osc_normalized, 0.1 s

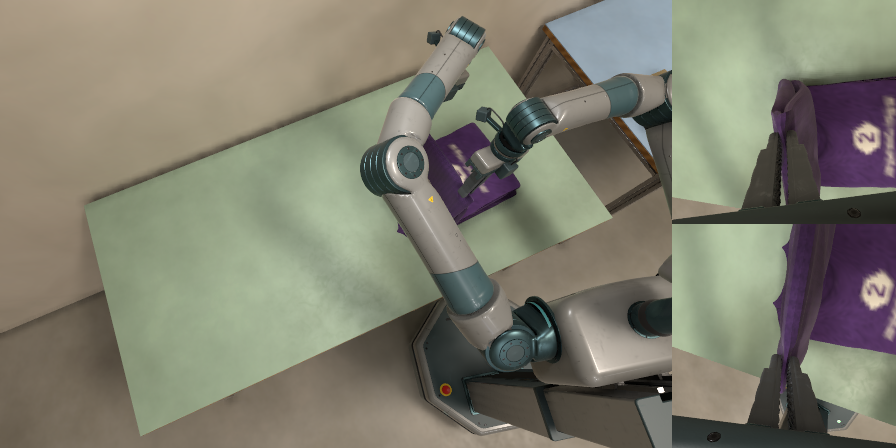R 428 198 306, -8 25 -97, 30 -92 -26, 8. L 643 267 310, -8 25 -97, 30 -92 -26, 8. Base. Camera 80 564 1234, 33 -3 -94, -19 -98 -3

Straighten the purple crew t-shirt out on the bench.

[0.023, -0.066, -0.047, 0.000, 0.000, 0.000, 0.89, 0.022, -0.061, -0.048, 0.000, 0.000, 0.000, 0.93, 0.000, 0.000, 0.000]
